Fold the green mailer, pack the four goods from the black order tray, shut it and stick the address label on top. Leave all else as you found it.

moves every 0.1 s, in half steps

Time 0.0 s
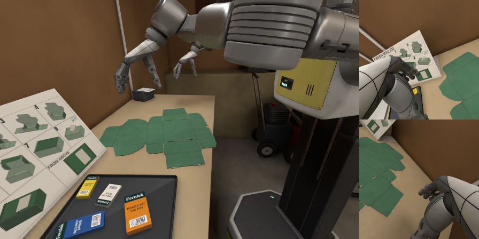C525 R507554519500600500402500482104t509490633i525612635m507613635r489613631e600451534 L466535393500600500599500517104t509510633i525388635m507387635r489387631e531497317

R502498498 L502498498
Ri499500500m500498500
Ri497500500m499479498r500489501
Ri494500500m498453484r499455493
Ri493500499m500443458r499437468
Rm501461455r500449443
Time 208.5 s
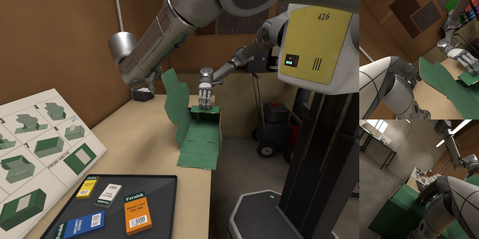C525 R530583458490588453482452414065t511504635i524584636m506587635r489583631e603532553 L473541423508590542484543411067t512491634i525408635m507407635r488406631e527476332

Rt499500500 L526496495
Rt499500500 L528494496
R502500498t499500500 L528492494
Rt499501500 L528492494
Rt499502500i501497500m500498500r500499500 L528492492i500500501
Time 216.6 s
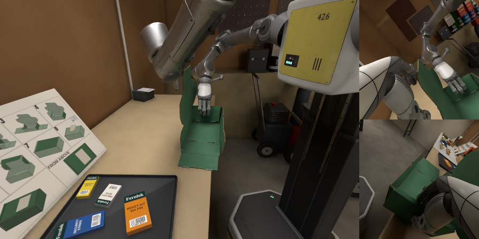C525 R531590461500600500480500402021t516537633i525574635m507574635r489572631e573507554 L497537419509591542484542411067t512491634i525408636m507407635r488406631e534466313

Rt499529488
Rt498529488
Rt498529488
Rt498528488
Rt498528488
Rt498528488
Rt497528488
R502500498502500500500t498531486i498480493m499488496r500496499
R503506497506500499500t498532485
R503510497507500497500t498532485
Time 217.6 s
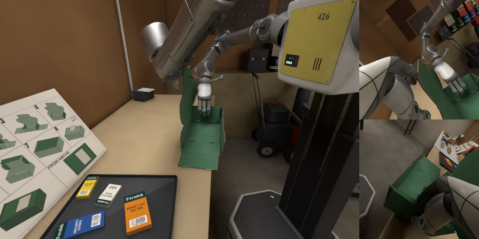C525 R531590460500600502480502402020t516537633i525572635m507573634r489571630e572507553 L497537419508591542484542411067t512491634i525408636m507407635r488406631e534466313

R503512497507500497500t498532485
R503512497509500498500t497532485i498481494
R502510498509500498500t497533485i498482494
R502510498509500498500t504534484i498481493m500491497
R502510498509500498500t504535484i498481494
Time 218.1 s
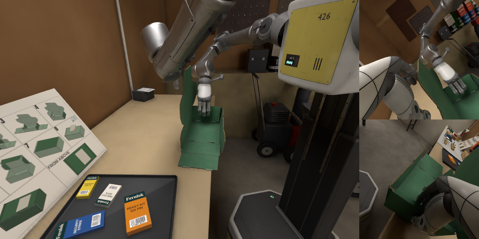C525 R531590460501600508480508402020t516535633i525571634m507572633r489570630e569508552 L497537419508591542484542411067t512491634i525408636m507407635r488406631e534467313

R502510498507500497500t504535484r500498500
Rt504535483i498482494m499491498
R504510501504500499500t504536483
Rt504536483r500498500 L502498498
R502508500t504535484
Rt504536483r500497500
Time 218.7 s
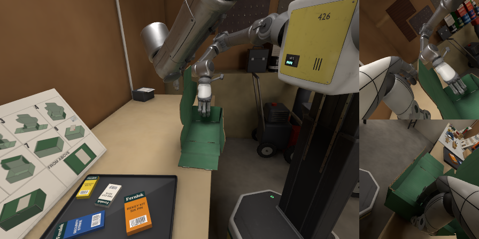C525 R531590460502600509480510402020t516535633i524571634m506572634r488569630e568509552 L497537419508591542484543411067t512491634i525408636m507407635r488406631e534467313

R502510500t504536483
Rt504536483
Rt504536483r500497499
Rt504536483
Rt504536483m500492498
Rt504536483
Rt504536483
Rt504536483 L504498499
Rt504536483 L509498498
Rt504536483 L513498495
Rt504536483 L516498493500498500500
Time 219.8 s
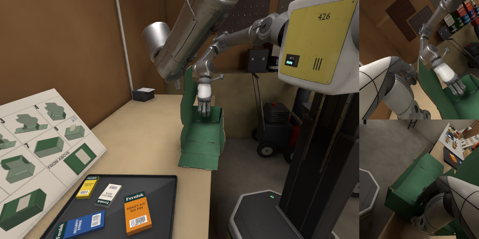C525 R531590460502600509480510402020t516535633i524571634m506572634r488569630e568509552 L498537419508591542484542411067t512491634i525408636m507407635r488406631e534466312

Rt504536483 L518498494
Rt504536483 L518498494
Rt504536483 L515498495i500500499e503494497
Rt504536483 L512498494
Rt504536483 L509498496
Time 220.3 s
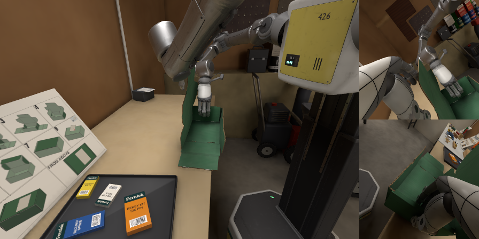C525 R531590460502600509480510402020t516535633i524571634m506572634r488569630e568509552 L502537417508591542485542411067t512491634i524408635m507407635r488406631e536465310

Rt504536483 Li501499500
Rt504536483
Rt504536483
Rt504536483
Rt504536483 L494494501
Rt504536483 L483482502
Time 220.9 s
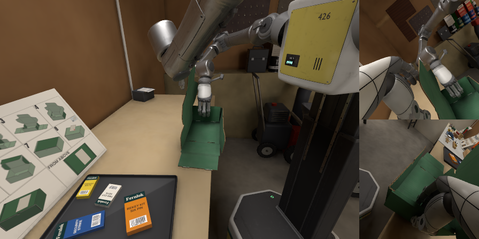C525 R531590460502600510480510402020t516535633i524571634m506572634r488569630e568509552 L501536418508591542485542411067t512491634i525407635m507407635r488406631e536465310

Rt504536483 L481466502
Rt504536483 L491448502
Rt504536483 L515448499498500502500
Rt504536483 L542466495496500501500
Rt504536483 L563486494494500501500
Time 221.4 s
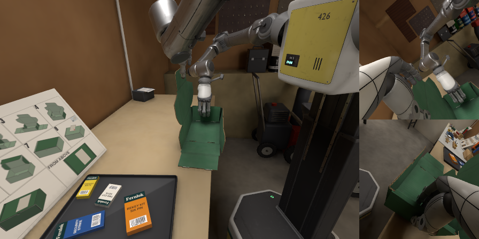C525 R531590460502600509480510402020t516535633i524571634m506572634r488569630e568509552 L505526418508592539485540410067t512491634i525407635m507407635r488406631e539456310

Rt504536483 L575498494489500502500
Rt504536483 L579508497489500502500
Rt504536483 L577518505489500502500
Rt504536483 L572530508487500501500
Rt504536483 L568538509487502501500
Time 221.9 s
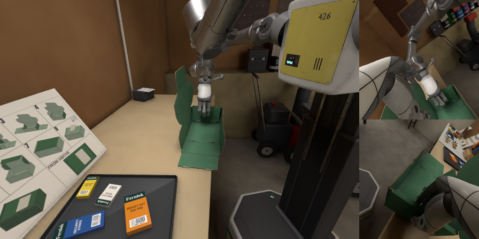C525 R531590460502600510480510402020t516535633i524571634m506572634r488569630e568509552 L523530418506595530485531406067t512491634i525407635m507407635r488406631e542450308

Rt504536483 L561542510487502501500
Rt504536483 L554540508489500502500
Rt504536483 L546532506491500502500
Rt504536483 L534524504493500503500
Rt504536483 L520514502
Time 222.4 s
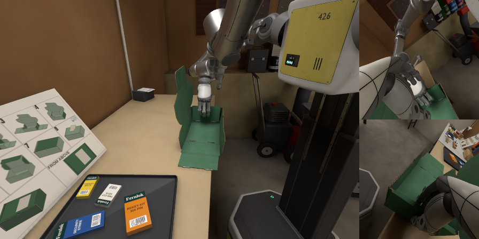C525 R531590460502600510480510402020t516535633i524571634m506572634r488569630e568509552 L537540420504598521484521404067t512491634i525407635m507407635r488406631e540451313

Rt504536483
Rt504536483 L502500498
Rt504536483
Rt504536483
Rt504536483 Lt500497501i500496500m500499500
Rt504536483 Lt503479502i500485499m500487502r500496500
Rt504536482 Lt509449496i502460488m500469501r499483499
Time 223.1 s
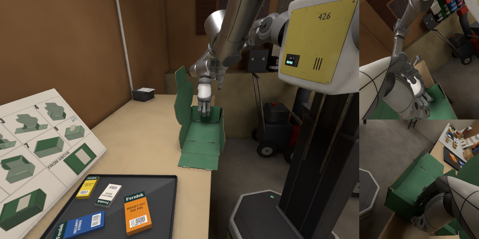C525 R531590460502600510480510402020t516535633i524571634m506572634r488569630e568509552 L537540420504598521484521404065t514478636i526395635m507398637r488403631e540451313

Rt504536482 Lt514427481i503450476m499448489r496462493
Rt504536483 Lt515427464i502465479m498450479r494449479
Rt504536483 Lt510455471i501482485m498464477r494460477
Rt504536483 L502500498i501492492
Rt504536483 Lt501495495i501494493m500492492r498492492
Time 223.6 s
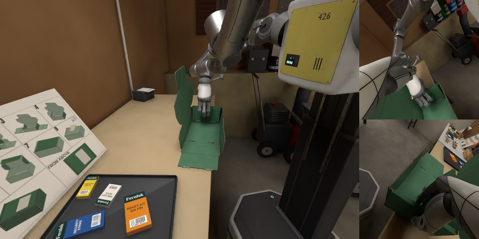C525 R531590460502600510480510402019t516536633i524571634m506572634r488569630e568509552 L537540421504598521484521404039t530397603i529348608m505337613r481346608e540451313

Rt504536483 Lt501498498
Rt503536483 Li500498498m501514512r504513512
Rt503536483 Lm502514513r506513512
Rt503536483 Lm502514512r506513511
Rt503536483 Lm502515510r503515510
